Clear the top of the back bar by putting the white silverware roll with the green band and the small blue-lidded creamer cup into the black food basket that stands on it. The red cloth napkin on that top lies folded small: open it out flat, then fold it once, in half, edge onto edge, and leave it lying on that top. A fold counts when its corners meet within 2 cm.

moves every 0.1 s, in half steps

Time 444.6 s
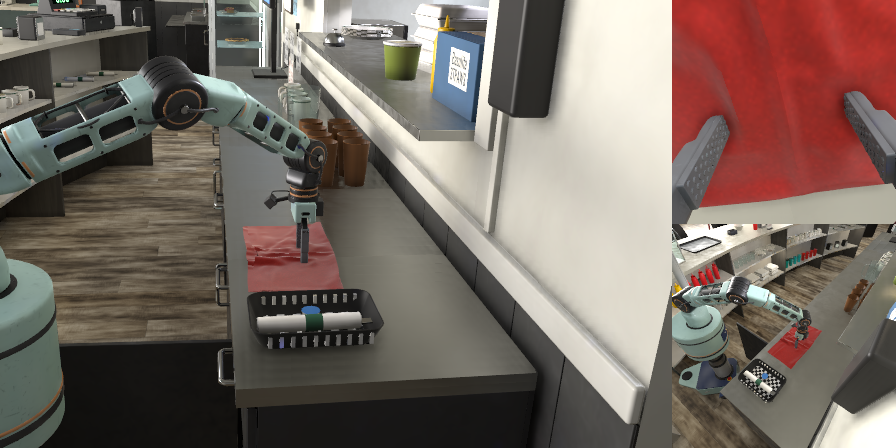C520 R486658634500600500484500599079e428556574

R500462500
R496424500
R486394498
R469374495
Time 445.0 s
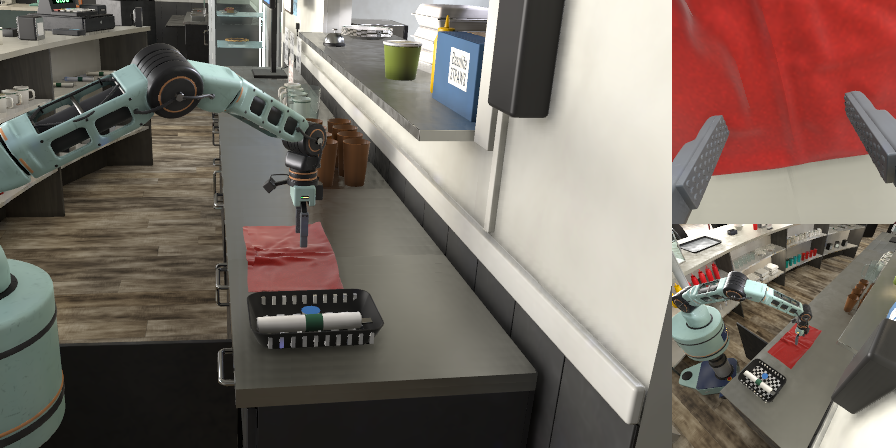C520 R485646634500600500484500599080e426550572

R450368494
R436364492
R427368492
R427376492500500500500
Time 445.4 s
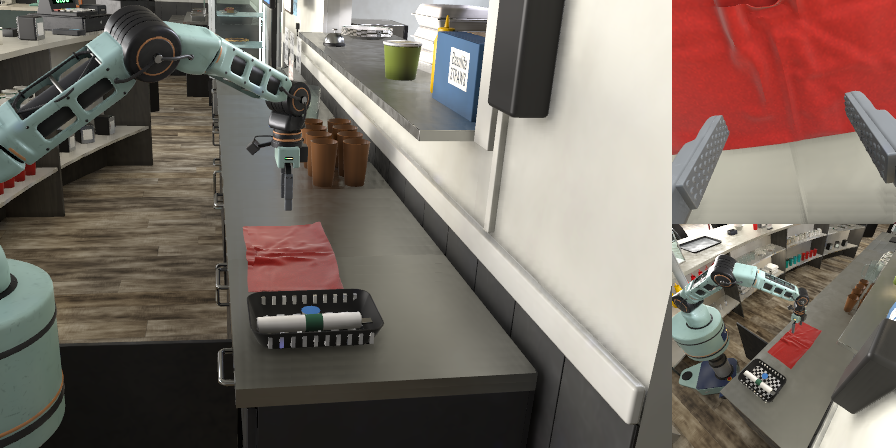C520 R475624633500600500484500599080e417533567

R433390493
R446412494
R460436496
R478462495
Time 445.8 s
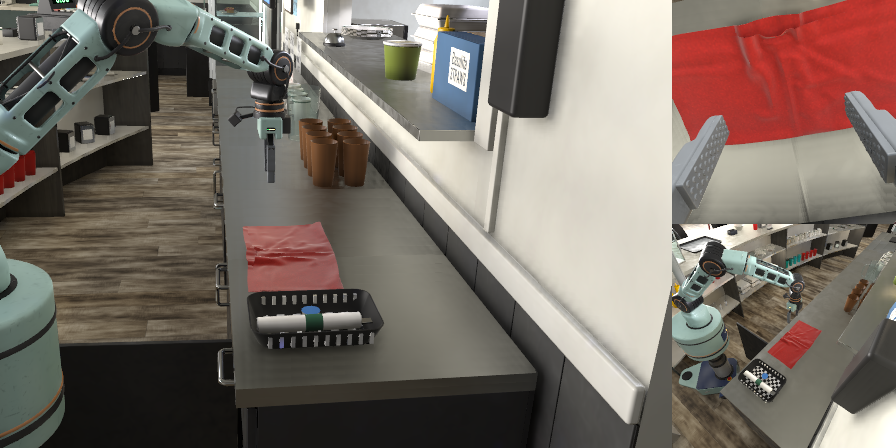C520 R467611632501600500484500599080e409522563

hold
R496494498
hold
hold
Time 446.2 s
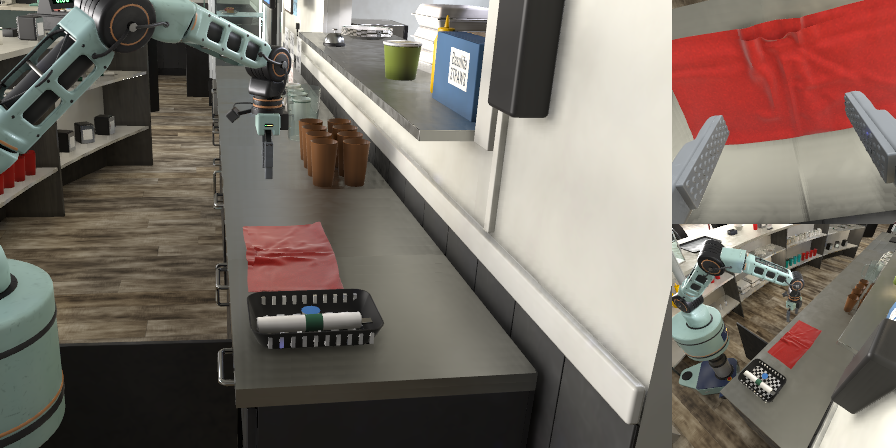C520 R466609632500600500484500599080e407521563

hold
hold
hold
hold
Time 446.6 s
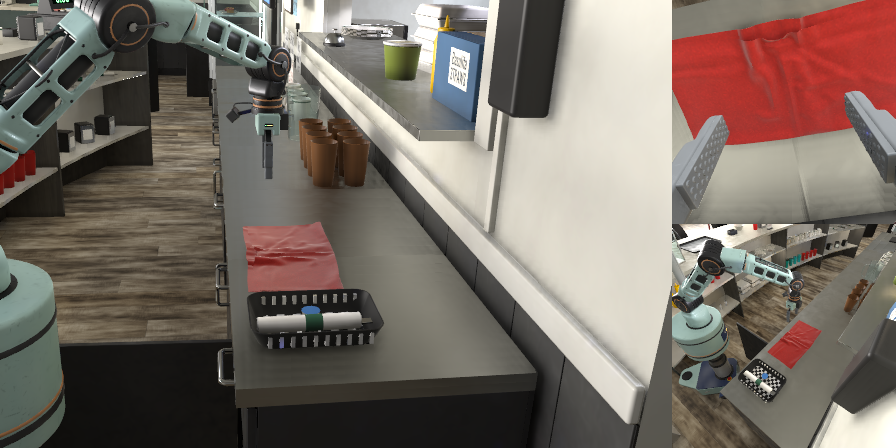C520 R466609632500600500484500599080e407521563

hold
hold
hold
hold
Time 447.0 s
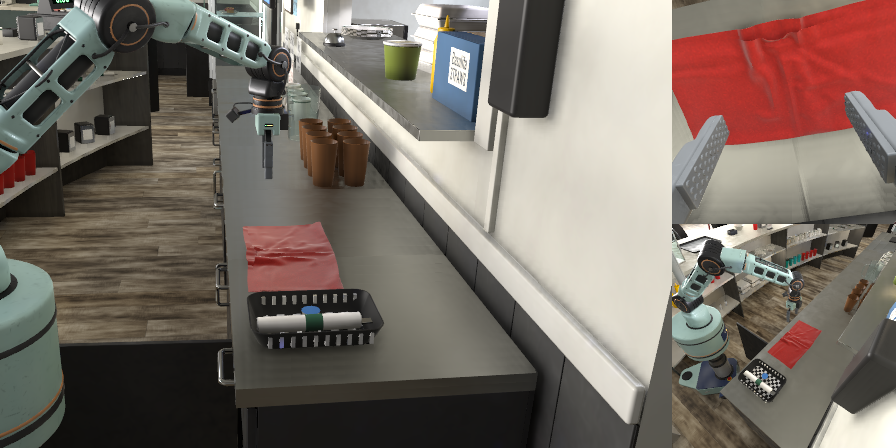C520 R466609632500600500484500599080e407521563

done
